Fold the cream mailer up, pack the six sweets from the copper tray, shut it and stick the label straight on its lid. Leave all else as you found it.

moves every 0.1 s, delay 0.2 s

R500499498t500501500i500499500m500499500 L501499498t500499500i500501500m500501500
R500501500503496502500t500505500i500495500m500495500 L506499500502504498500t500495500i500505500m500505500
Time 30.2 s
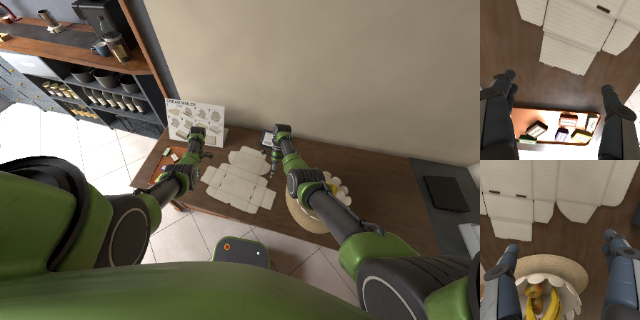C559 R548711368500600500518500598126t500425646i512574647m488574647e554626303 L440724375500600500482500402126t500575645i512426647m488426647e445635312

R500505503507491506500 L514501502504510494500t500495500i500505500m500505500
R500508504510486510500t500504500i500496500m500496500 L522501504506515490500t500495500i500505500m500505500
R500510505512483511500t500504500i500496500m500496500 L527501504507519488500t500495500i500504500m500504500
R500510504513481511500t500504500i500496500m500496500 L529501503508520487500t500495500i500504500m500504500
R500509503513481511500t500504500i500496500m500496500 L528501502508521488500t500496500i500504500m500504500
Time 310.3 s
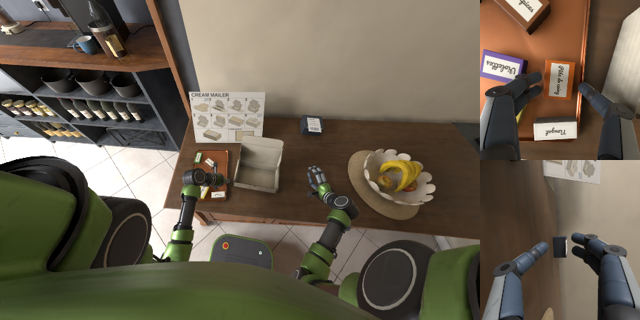C559 R591686345475512596497401512035t500473645i512526647m488526647e549654228 L471702339501594534600500497054t500537645i512466647m488465647e445652234

L498470496i500506500m500505500
L499466493t500502500i500506500m500505500
L499466492t500501500i500506500m500505500
L500475493i500506500m500505500
Li500506500m500505500
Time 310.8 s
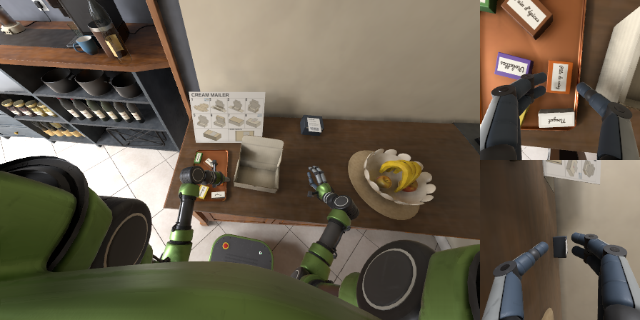C559 R591686345475512596497401512035t500473645i512526647m488526647e549654228 L471693337501594534600500497045t500535645i512474647m488472647e445652234

Li500506500m500505500
Li500506500m500505500
Li500506500m500505500
Li500506500m500505500
Li500506500m500505500
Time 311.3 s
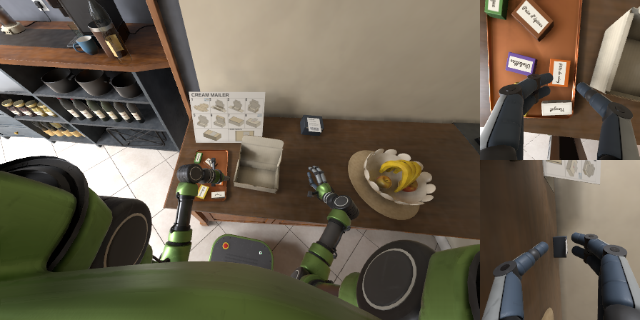C559 R591686345475512596497401512035t500473645i512526647m488526647e549654228 L471688336501594534600500497037t500535645i512483647m488479647e445652233

Li500506500m500505500
Li500506500m500505500
Li500506500m500505500
Li500506499m500505500
Lm500505500
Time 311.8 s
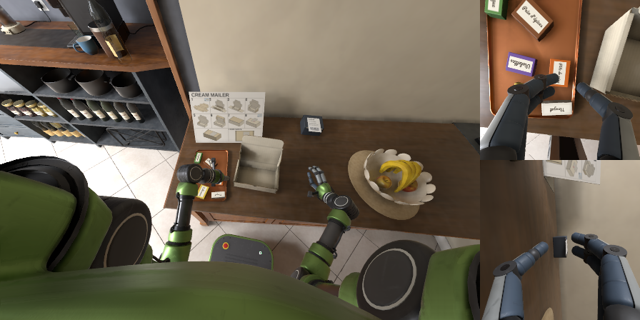C559 R591686345475512596497401512035t500473645i512526647m488526647e549654228 L471688336501594534600500497030t500535645i512490647m488486647e445652233

Lm500505500
Lm500506500
Lt500494499i500504498m500504498
Lt500497500i500500501m500503500
Lt500495500i500499501m500501500
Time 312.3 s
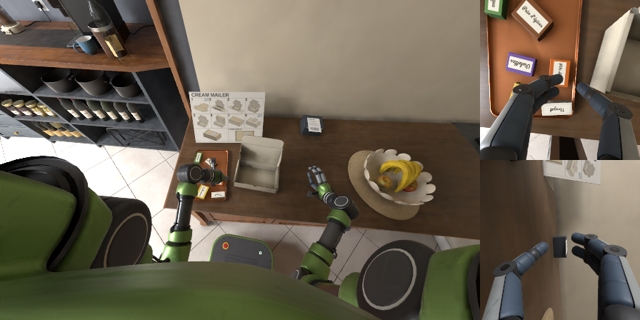C559 R591686345475512596497401512035t500473645i512526647m488526647e549654228 L471688336501594534600500497023t500535645i512496646m488494647e445652233

Lt500496501
Lt500495500
Lt500495500
Lt500495500
L504496509501502500500t500495500
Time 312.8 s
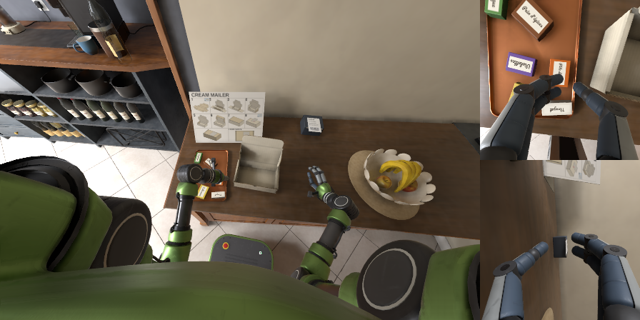C559 R591686345475512596497401512035t500473645i512526647m488526647e549654228 L471688336501594534600500497015t500528646i512496647m488496647e445652233

L511489527501506500500t500495500
L526485534501509500500t500495500
L543486526501509500500t500495500
L557490507501507500500t500495500
L564492492502505500500t500495500
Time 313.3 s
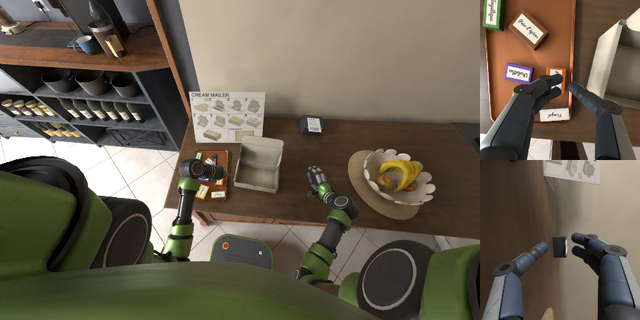C559 R591686345475512596497401512035t500473645i512526647m488526647e549654228 L476685344503594535600500491007t500520646i512496647m488496647e446654245

L567494486503504499500t500495500
L568496487503503499500t500495500
L570500493502503498500t500495500
L571503500502502499500t500495500
L568509507501502499500t500495500
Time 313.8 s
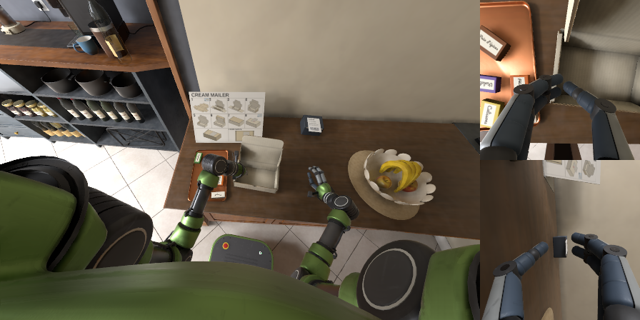C559 R591686345475512596497401512035t500473645i512526647m488526647e549654228 L501683342505593537599501485000t500512646i512496647m488496647e445655251

L563518512500502499500
L550528515498502499500t500494497i500505498m500506498
L533537517497501499500t500488493i500510495m500510495
L517538515497500500500t500485492i500513494m500513494
L506533511i500511494
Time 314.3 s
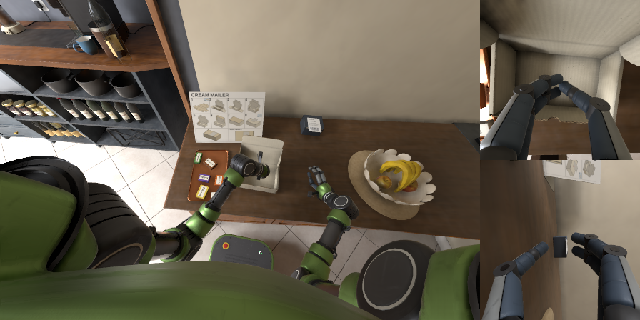C559 R591686345475512596497401512035t500473645i512526647m488526647e548654228 L526689345506593537598501482000t500506645i512497646m488497646e453654263

L501526506498500499500
L499521502m500510495
L498516500
L499509499500500500500
L499504499
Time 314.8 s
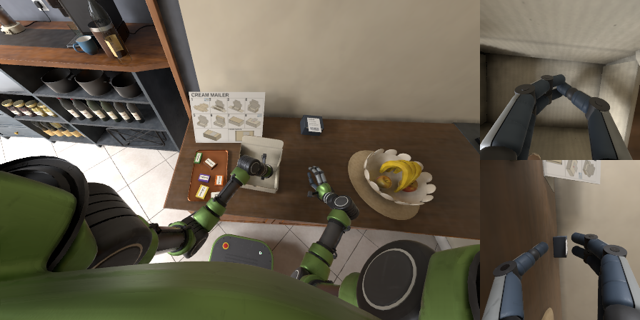C559 R591686345475512596497401512035t500473645i512526647m488526647e549654228 L529701349506594533598500482000t500504643i512499645m488499645e455654266

hold
hold
L500487499t500489494i500509495m500509495
L500473497501500500500t500500498i500498499m500498499
L498457492503500499500t500521502i500477502m500477502
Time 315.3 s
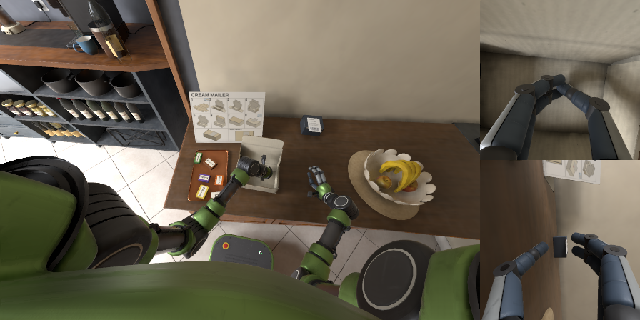C559 R591686345475512596497401512035t500473645i512526647m488526647e549654228 L529702349506594533598500482000t500504643i512499645m488499645e455654266

L492450484505500499500t500531503i500462502m500462502
L474456480t500534502i500467501
L456466479t500521500i500479499m500479499
L439480484m500491499
L431488489
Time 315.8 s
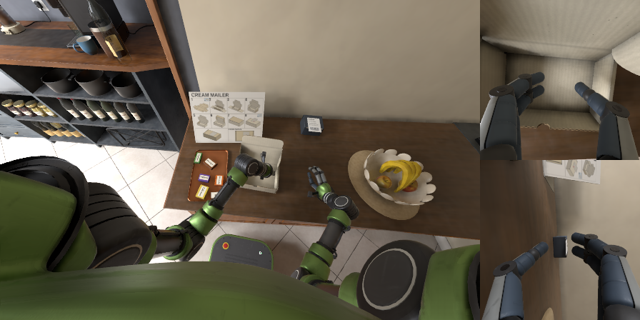C559 R591686345475512596497401512035t500473645i512526647m488526647e548654228 L523686344507592538598500482058t500539646i512463647m488463647e450655260

L429495497499500501500
L429498503498499501500
L430502510497499501500
L431504513
L430505509497500501500
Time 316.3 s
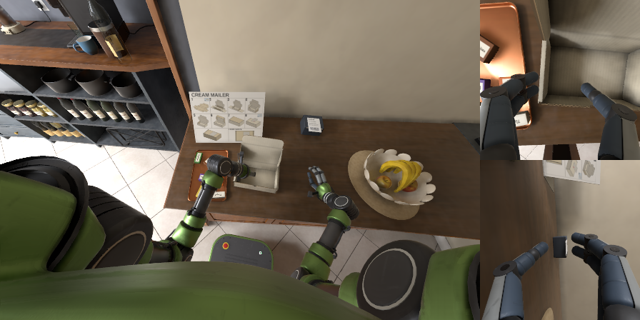C559 R591686345475512596497401512035t500473645i512526647m488526647e549654228 L496683343507593536598500482065t500542645i512459646m488459647e444654249

L431505500497500501500
L435504484496499501500
L441505469496499502500
L446505458496499502500
L449506452495499502500
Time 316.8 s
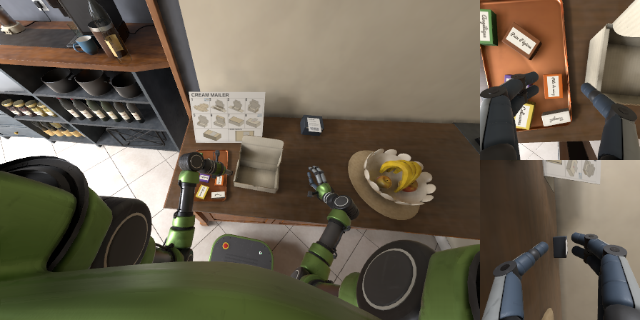C559 R591686345475512596497401512035t500473645i512526647m488526647e549654227 L470685341506595532598499483065t500542645i512459646m488459647e447654242

L450507450495499502500
L454507451495499501500
L467505464
L482503479
L493501492499500501500
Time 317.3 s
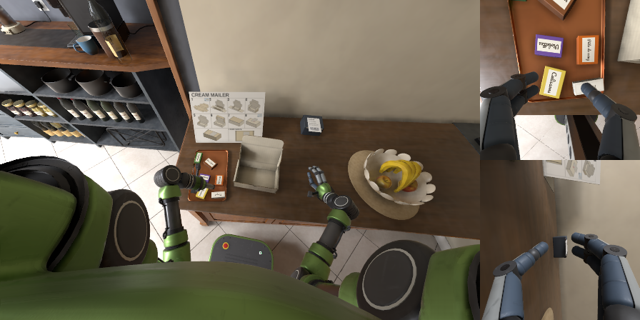C559 R591686345475512596497401512035t500473645i512526647m488526647e549654228 L451687323505596527599499483065t500542645i512459646m488459647e455651230

L498501497
hold
hold
hold
L497513502
L495525504
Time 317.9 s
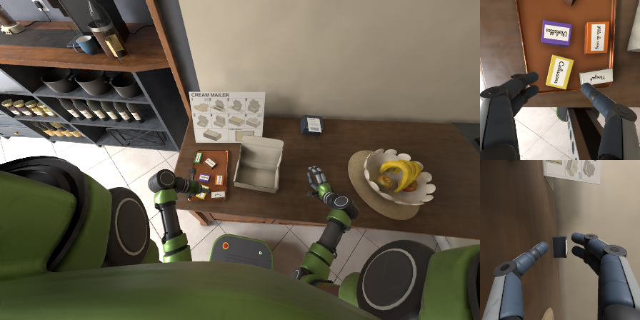C559 R591686345475512596497401512035t500473645i512526647m488526647e549654228 L449688321504596526599500483065t500542645i512459646m488459647e456650229

L495534506499500500500
L496533505
L497529504
L499523502
L499515501
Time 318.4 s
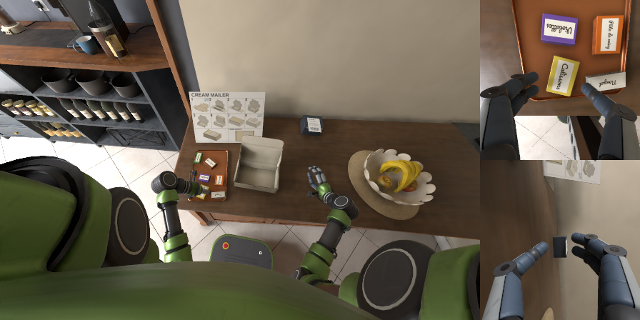C559 R591686345475512596497401512035t500473645i512526647m488526647e549654228 L448697322504597525599500483065t500542645i512459646m488459647e456651230

hold
hold
hold
Lt500496500i500504500m500504500
L500501499500500500500t500495500i500505500m500505500
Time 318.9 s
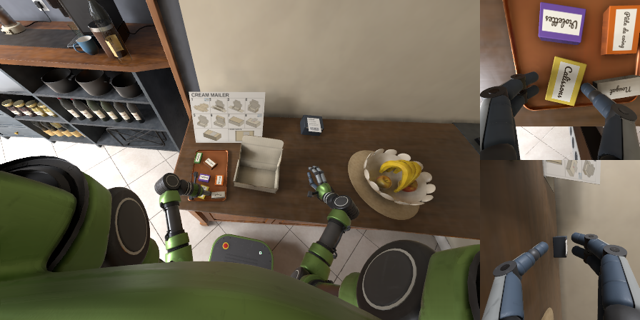C559 R591686345475512596497401512035t500473645i512526647m488526647e549654228 L448703323504597525599500483065t500542645i512459646m488460646e456651231

Lt500495500i500505500
Lt500495500i500505500m500505500
Lt500495500i500505500m500505500
Lt500495500i500505500
Lt500495500i500505500m500505500
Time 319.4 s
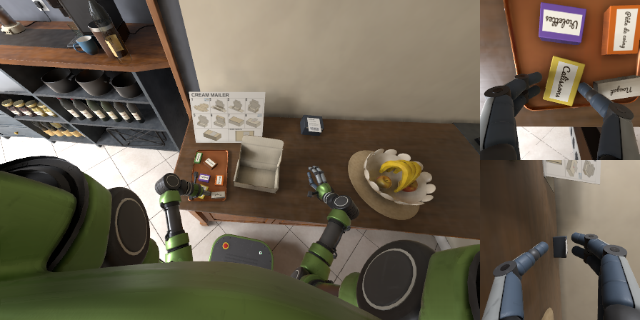C559 R591686345475512596497401512035t500473645i512526647m488526647e549654228 L448703323503597525599501483055t500536645i512465646m488462646e456651231

Lt500495500i500505500
Lt500495500i500505500m500505500
Lt500501500i500499500
Lt500501500
Lt500495499i500504499m500502500
Lt500487497i500510498m500507499
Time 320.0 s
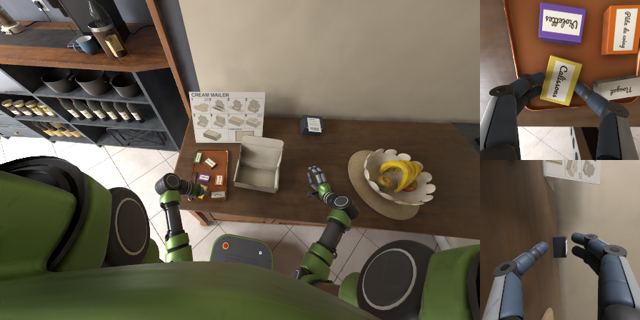C559 R591686345475512596497401512035t500473645i512526647m488526647e549654228 L448703323504597525599501483047t500532646i512469647m488465646e456651231

Lt500481495i500514497m500512498
Lt500482495i500515497m500514498
Li500516496
Lt500484495m500515498
L500498499
L500492499m500514498
L500483498
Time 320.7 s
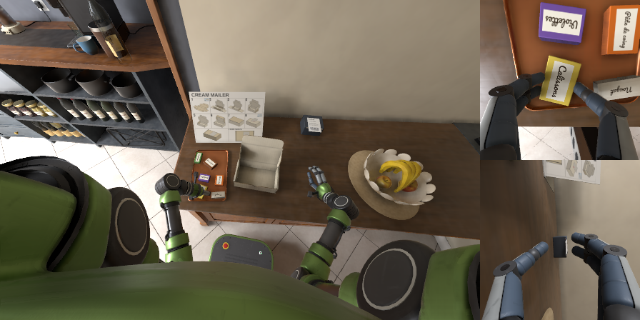C559 R591686345475512596497401512035t500473645i512526647m488526647e549654228 L448703323504597525599501483043t500528645i512470646m488466646e456651231

L499473496
L499467494
L499464493
L499470494
L499481496
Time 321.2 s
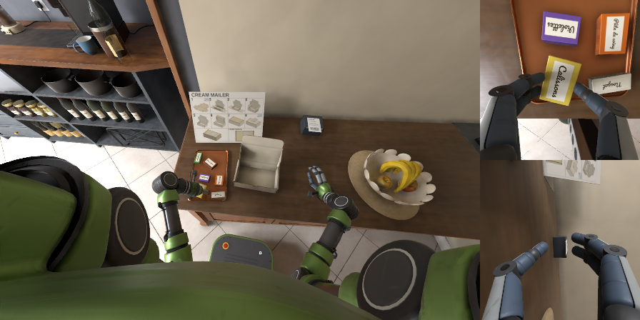C559 R591686345475512596497401512035t500473645i512526647m488526647e549654228 L448696322504597525599500483043t500528645i512470646m488466646e456651230

L499491498
hold
hold
hold
L515497515502500500500
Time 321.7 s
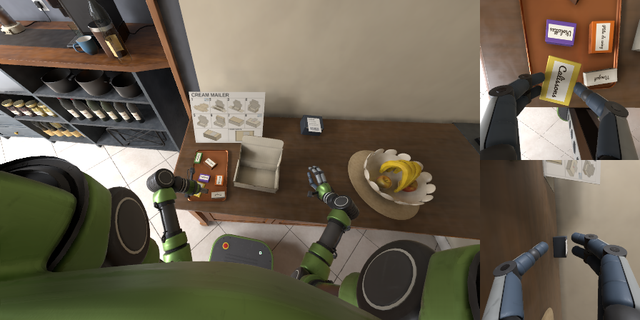C559 R591686345475512596497401512035t500473645i512526647m488526647e549654228 L447688321504597525599500483043t500528645i512470646m488466646e457651230

L531495531503500500500
L544493545504500499500
L549492549504500499500
L551492549505500498500
L554492545505501498500
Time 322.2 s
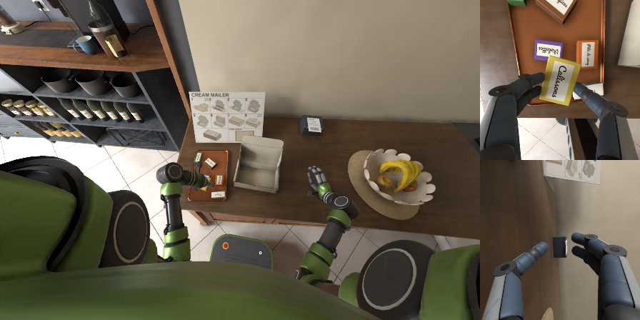C559 R591686345475512596497401512035t500473645i512526647m488526647e549654228 L458687333504596528599501484043t500528645i512470646m488466646e450653237

L559493532505501498500
L564494517505501499500
L568495500504500499500
L570494489504500499500
L572495486
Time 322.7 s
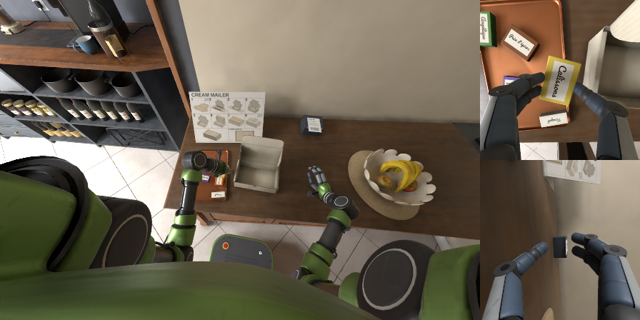C559 R591686345475512596497401512035t500473645i512526647m488526647e549654227 L482684345505594533599501483043t500528645i512470646m488466646e446654247

L573496488
L573499494499501499500
L572503499497501499500
L570510503495501500500
L565518507493500500500
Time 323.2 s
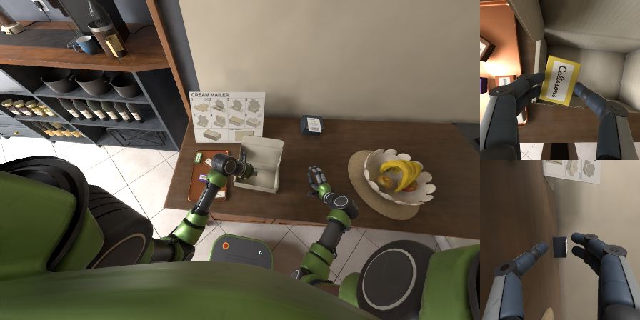C559 R591686345475512596497401512035t500473645i512526647m488526647e549654228 L510683342505594534599501483043t500528645i512470646m488466646e447655255

L548530510493500500500
L528540512494500500500
L510539509496500500500
R499499499 L501533506
L498525502
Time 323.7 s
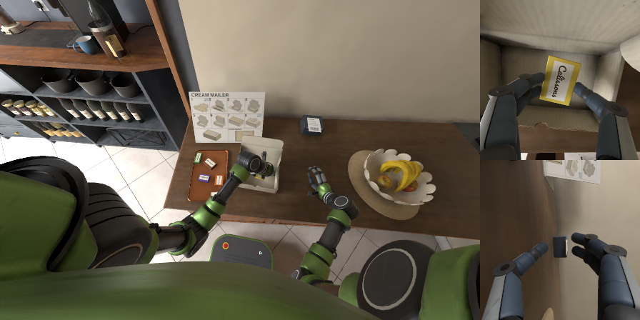C559 R591686345475512596497401512035t500473645i512526647m488526647e548654227 L528695346504596526599501483043t500528645i512470646m488466646e456654267

L498520500
L498514499
hold
hold
hold
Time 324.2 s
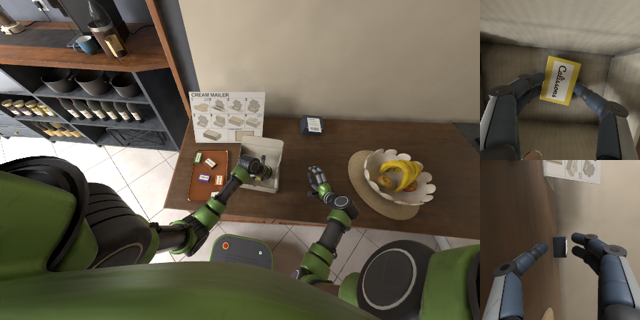C559 R591686345475512596497401512035t500473645i512526647m488526647e549654228 L528703346504597526598501483043t500528645i512470646m488466646e456654267

L499501500499500500500t500488497i500512497m500511498
Lt500496499i500504499m500504499
Lt500501500i500499500m500499500
Lt500502500i500498500m500497500
Lt500502500i500496500m500496501
Lt500503500i500495500m500495501
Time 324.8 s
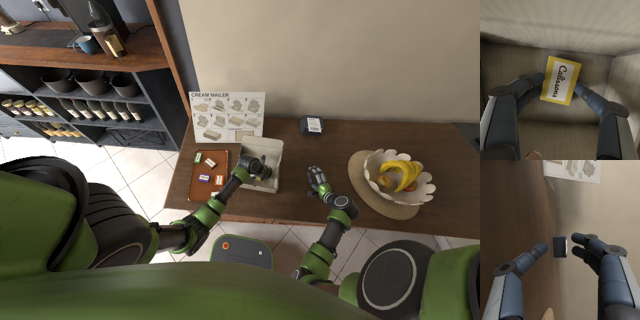C559 R591686345475512596497401512035t500473645i512526647m488526647e549654228 L528703347504597525598501483046t500530645i512469646m488466646e456654267

Lt500507500m500493501
Lm500492501
Lm500491500
hold
Lm500493500
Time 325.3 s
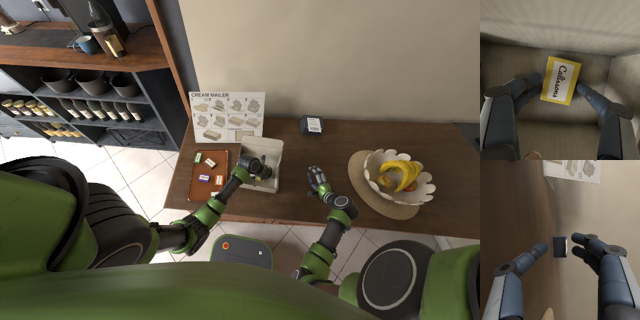C559 R591686345475512596497401512035t500473645i512526647m488526647e549654228 L528703347504597525598501483056t500537645i512464646m488463646e456654267

Lm500495501
L499499499
L499488498
L498474497501500499500
L495456493503500499500m500502500
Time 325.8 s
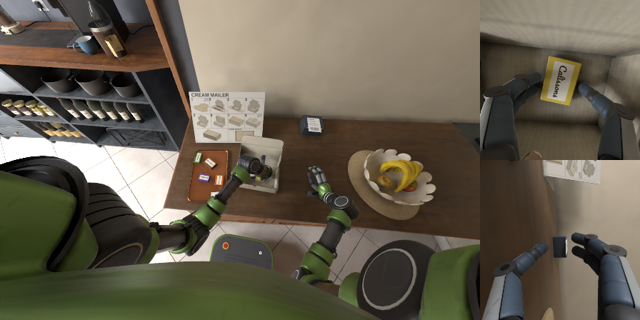C559 R591686345475512596497401512035t500473645i512526647m488526647e549654228 L528702346504597525598501483061t500538645i512464646m488456647e456654267

L489447488505500499500m500507499
L471453486507499499500m500508499
L452466487507498499500m500506500
L436481490506497499500
L429489494505497499500
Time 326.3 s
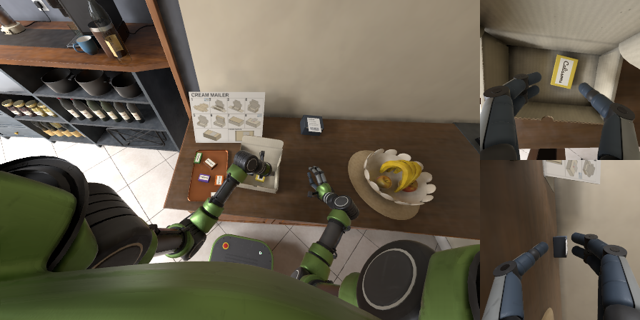C559 R591686345475512596497401512035t500473645i512526647m488526647e548654228 L523687343505595530599500483058t500538645i512464646m488461646e453654264

L427495500503496500500
L427498507502495501500
L427501512500494501500
L428502512498494501500
L435505501493493501500
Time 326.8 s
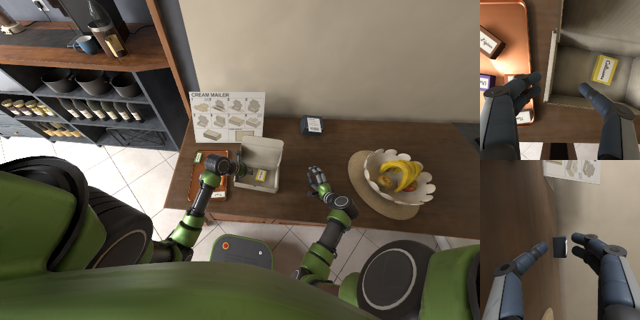C559 R591686345475512596497401512035t500473645i512526647m488526647e549654228 L496683343505593536599500488057t500538645i512464646m488463647e445655250

L446508485488492501500
L462511465483491501500
L476511450479490501500
L486511440477490501500
L491510440478490501500
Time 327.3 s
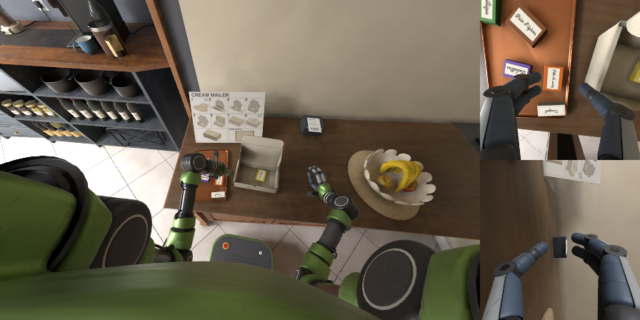C559 R591686345475512596497401512035t500473645i512526647m488526647e549654228 L473686337501598520600499500057t500538645i512464646m488463647e446654242

L494507456484493500500
L497504475490496500500
hold
hold
hold
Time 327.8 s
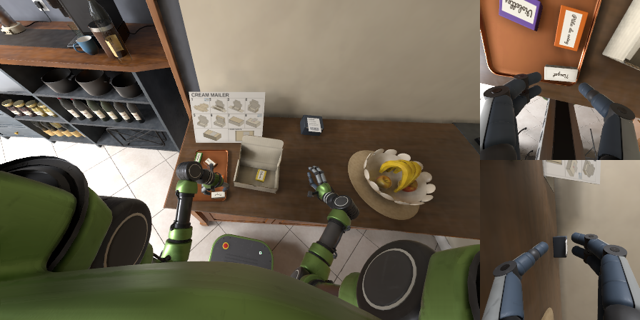C559 R591686345475512596497401512035t500473645i512526647m488526647e549654228 L470689321500600500600500509057t500538645i512464646m488463647e445653236

hold
L499511499t500508500i500491500m500491500
L499521499501500500500t500513500i500486500m500487500
L499527499
L499525500
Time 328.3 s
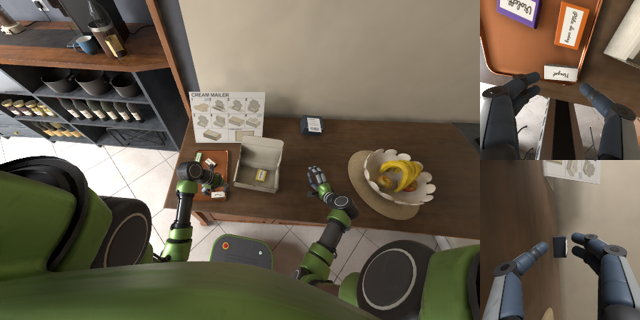C559 R591686345475512596497401512035t500473645i512526647m488526647e549654228 L470691320500600499600500509071t500545645i512456647m488456647e445652235

L499522500
L498519500
L493514499m500499500
L488508498
L486505498
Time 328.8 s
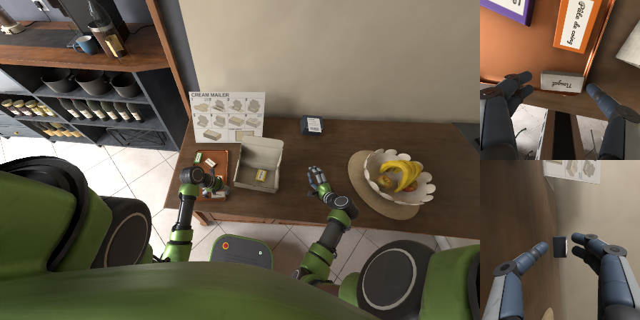C559 R591686345475512596497401512035t500473645i512526647m488526647e549654228 L470700321500600500600500509083t500551645i512450646m488451647e445652234

L488504498
L493504498
L496503499500501500500
Lt500498501
L499502499
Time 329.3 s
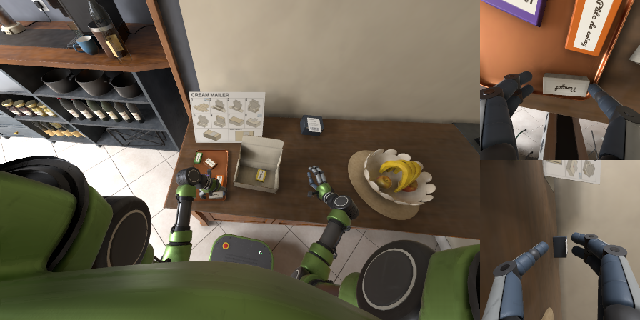C559 R591686345475512596497401512035t500473645i512526647m488526647e549654228 L466702321500600500600500509086t500553645i512450646m488450647e447652233

Lt500497501
Lt500496501
Lt500494500i500506500m500505500
hold
Li500506500m500505500
Lt500495500i500505500m500505500
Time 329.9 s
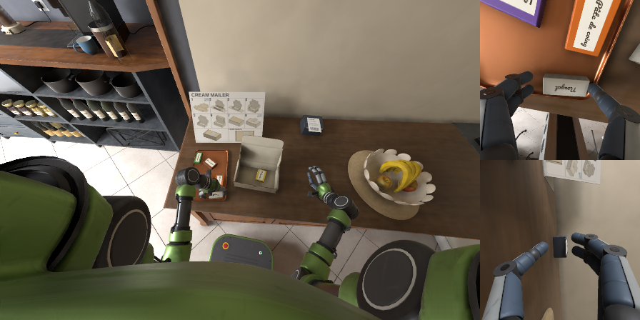C559 R591686345475512596497401512035t500473645i512526647m488526647e549654228 L466702320501600500600499508078t500549645i512454646m488454647e447652233

L500499499t500494500i500505500m500505500
Li500505500m500505500
Lt500495500i500505500m500505500
Lt500499500i500501500m500501500
Lt500492500i500505500m500505500
Lt500485498i500510499m500510499
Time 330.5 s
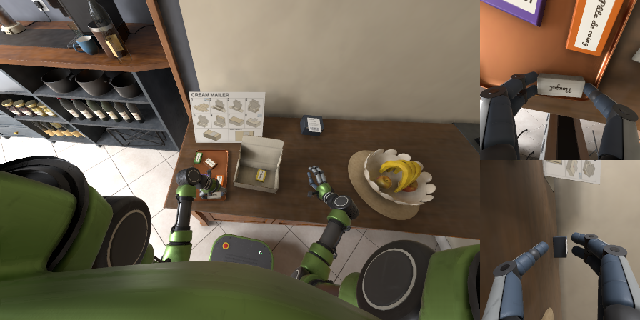C559 R591686345475512596497401512035t500473645i512526647m488526647e549654228 L466702320500600500600500508066t500543645i512459647m488459647e447652233

Lt500480497i500514498m500514498
Lt500482497i500515498
Lt500482497i500517498m500516498
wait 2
L499493499
L499486499
L499477498
L499471498
L500467498
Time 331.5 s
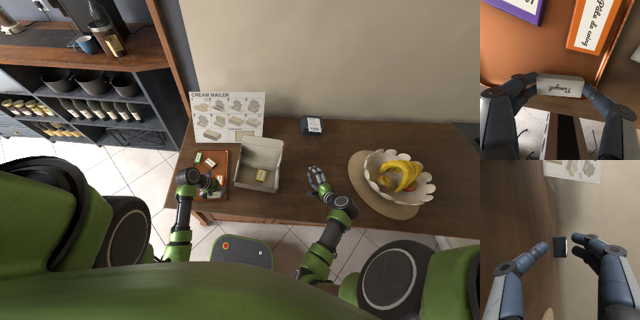C559 R591686345475512596497401512035t500473645i512526647m488526647e549654228 L465700320500600500600500508064t500541645i512460646m488460647e447652233

L500468499
L501476499
hold
hold
hold
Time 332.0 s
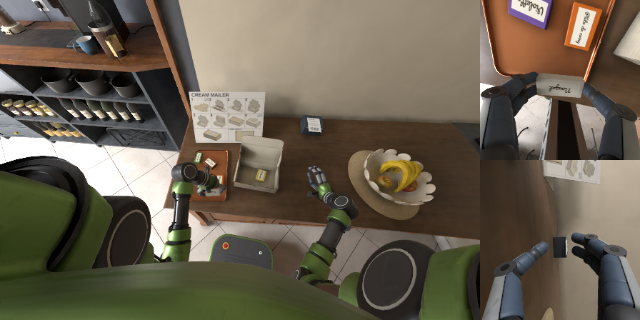C559 R591686345475512596497401512035t500473645i512526647m488526647e549654228 L465689320500600500600500508064t500541645i512460646m488460647e447652234

hold
L505496519507503500500
L511493539515506500500
L517490556521508500500
L522490559523509500500
